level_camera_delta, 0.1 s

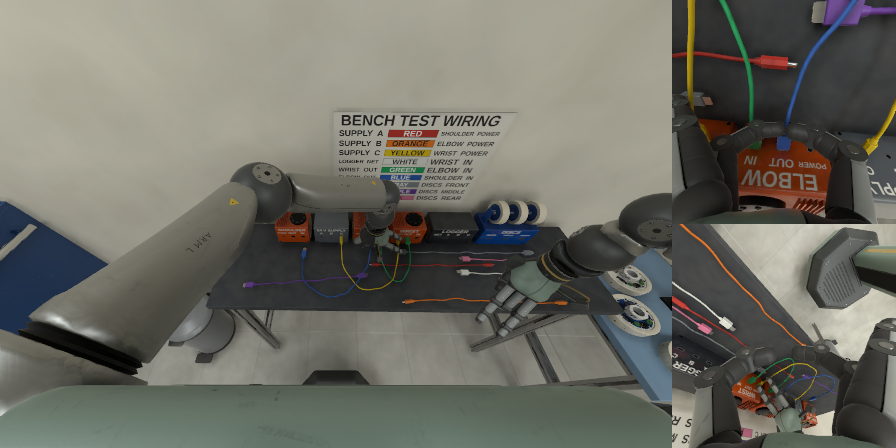R 397 544 215, -17 98 5, -58 -6 -81, 15, tips 0 -17 129, 23 100 131, 0 16 131, -23 96 135. L 123 672 439, 4 98 20, -100 3 1, 0, tips 0 11 128, 23 -101 131, 0 -6 130, -23 -104 128. Base. Head 0 51. Camera 707, 0 78 63, 100 0 0

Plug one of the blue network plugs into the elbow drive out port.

R500500501500500500500t500500501i500503497m500500500r500504496 L499497508495501500500t500492495i500500500m500513491r500500500 B500500500 E500499
